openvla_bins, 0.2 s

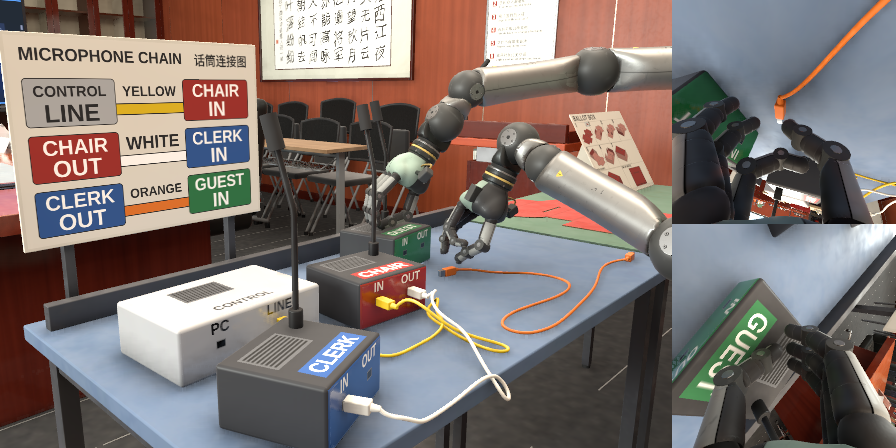R 87 -8 1198, -55 83 2, -79 -52 -32, 3, tips 0 -11 144, 23 10 147, 0 10 147, -23 10 147. L 233 58 1142, -44 88 17, 49 39 -78, 24, tips 0 6 143, 23 -58 147, 0 -36 147, -23 19 112. Base. Camera 1135, 0 -97 -22

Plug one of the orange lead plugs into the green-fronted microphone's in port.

128 128 128 128 128 128 35 128 128 128 128 128 128 128 128 128 128 128 128 128 131 129 128 128 128 49 128 128 128 128 128 128 128 128 128 128 128 128 128 128 128
